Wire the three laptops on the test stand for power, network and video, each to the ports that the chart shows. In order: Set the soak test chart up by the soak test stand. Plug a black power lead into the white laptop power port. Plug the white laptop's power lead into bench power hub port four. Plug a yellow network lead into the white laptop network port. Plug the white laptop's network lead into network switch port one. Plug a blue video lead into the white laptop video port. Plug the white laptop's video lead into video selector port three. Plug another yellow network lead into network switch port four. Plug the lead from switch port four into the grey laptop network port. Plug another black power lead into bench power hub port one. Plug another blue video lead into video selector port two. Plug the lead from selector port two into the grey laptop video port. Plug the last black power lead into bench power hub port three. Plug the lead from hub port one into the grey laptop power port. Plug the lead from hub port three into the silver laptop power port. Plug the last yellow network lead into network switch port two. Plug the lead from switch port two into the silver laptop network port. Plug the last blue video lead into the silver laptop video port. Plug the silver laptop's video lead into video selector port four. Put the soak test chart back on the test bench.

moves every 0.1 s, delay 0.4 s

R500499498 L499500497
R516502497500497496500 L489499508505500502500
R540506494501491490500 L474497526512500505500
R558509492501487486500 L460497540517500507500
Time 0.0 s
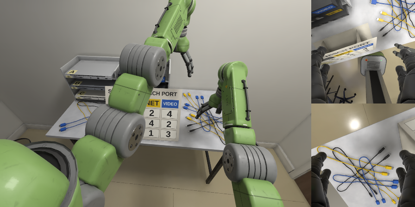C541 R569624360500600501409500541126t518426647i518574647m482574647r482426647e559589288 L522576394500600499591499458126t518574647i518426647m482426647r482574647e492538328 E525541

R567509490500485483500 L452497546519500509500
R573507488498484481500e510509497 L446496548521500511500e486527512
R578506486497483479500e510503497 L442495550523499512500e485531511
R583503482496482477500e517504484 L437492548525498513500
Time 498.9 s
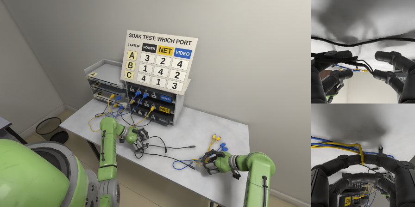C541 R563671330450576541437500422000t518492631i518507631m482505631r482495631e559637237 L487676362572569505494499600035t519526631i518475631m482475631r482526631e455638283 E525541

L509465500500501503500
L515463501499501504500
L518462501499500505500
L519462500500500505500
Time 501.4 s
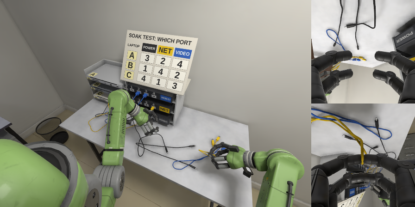C541 R565649328446568550432501426000t518492631i518507631m482505631r482495631e560632235 L500641363562578504494499600035t519526631i518475631m482475631r482526631e460624290 E525541

R504465501500503500500
R504465501500503500500
R503465501500504500500
R503465501500504500500
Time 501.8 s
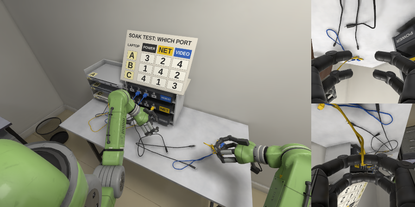C541 R567632328447564556428501430000t518492631i518507631m482505631r482495631e562628236 L500641363562578504494499600035t519526631i518475631m482475631r482526631e460624290 E525541

R504465502500503500500
R504465502500503500500
R503465502501504500500
R502468502501504500500
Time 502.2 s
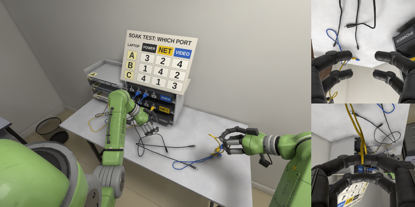C541 R568619329449564558425501434000t518492631i518507631m482505631r482495631e564622240 L500641363562578504494499600035t519526631i518475631m482475631r482526631e460624290 E525541

R502471502500504500500
R502477501
R502484500
R501492499501501500500
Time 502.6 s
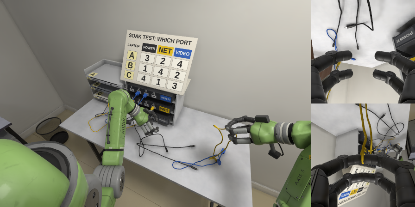C541 R570604330453564561422501438000t518492631i518507631m482505631r482495631e567614244 L500641363562578504494499600035t519526631i518475631m482475631r482526631e460624290 E525541

hold
hold
hold
hold
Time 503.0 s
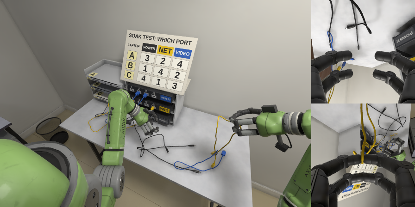C541 R571594331455564562420501441000t518492631i518507631m482505631r482495631e569608247 L500641363562578504494499600035t519526631i518475631m482475631r482526631e460624290 E525541

hold
hold
hold
hold
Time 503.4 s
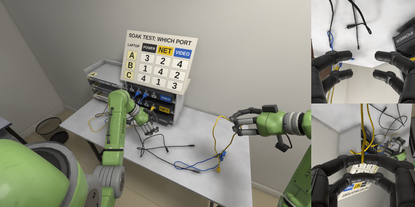C541 R571594331455563563419501441000t518492631i518507631m482505631r482495631e569608247 L500641363562578504494499600035t519526631i518475631m482475631r482526631e460624290 E525541

hold
hold
hold
hold
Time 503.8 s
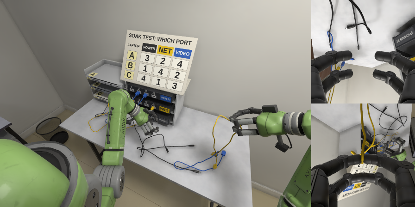C541 R571594331455563563419501441000t518492631i518507631m482505631r482495631e568608247 L500641363562578504494499600035t519526631i518475631m482475631r482526631e460624290 E525541

hold
hold
hold
hold
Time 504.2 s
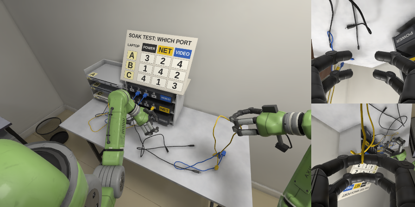C541 R571594331455563563419501441000t518492631i518507631m482505631r482495631e569608247 L500641363562578504494499600035t519526631i518475631m482475631r482526631e460624290 E525541

hold
hold
hold
hold
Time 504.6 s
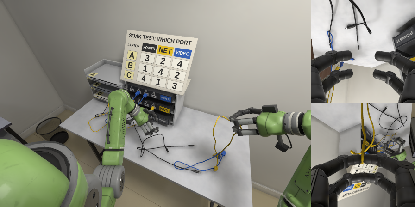C541 R571594331455563563419501441000t518492631i518507631m482505631r482495631e569608247 L500641363562578504494499600035t519526631i518475631m482475631r482526631e460624290 E525541

hold
hold
hold
hold
